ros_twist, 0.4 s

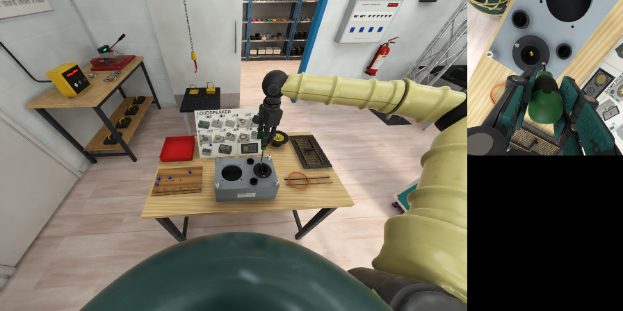R 630 -191 321, 0 -1 -100, 96 28 0, 31. Base. Head -5 48. Camera 129 -8 777, 67 -6 -74, -9 -100 0

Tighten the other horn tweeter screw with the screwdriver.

twist: {linear: {x: -0.007, y: -0.003, z: 0.001}, angular: {x: 0.02, y: 0.02, z: 1.94}}
gripper: {position: 0.000}
cmd_vel: {linear: {x: 0.000, y: 0.000}, angular: {z: 0.000}}
head: {pan: 0.00, tilt: 0.00}
